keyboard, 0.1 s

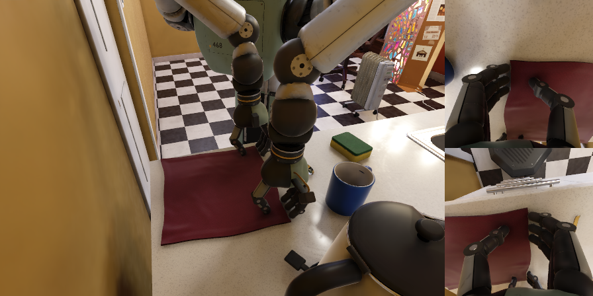R 69 441 570, 8 99 -6, 98 -7 20, 33, tips 0 -26 145, 23 24 146, 0 24 146, -23 24 146. L 108 443 361, -1 100 -1, -98 -1 -19, 33, tips 0 26 145, 23 -24 147, 0 -24 147, -23 -24 147. Camera 1372, -2 61 79, 100 4 0

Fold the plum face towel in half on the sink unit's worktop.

R> a1 s1 x8 thumb 0 1 0 index 0 -1 0 middle 0 -1 0 ring 0 -1 0 L> a1 x9 index 0 1 0 middle 0 1 0 ring 0 1 0
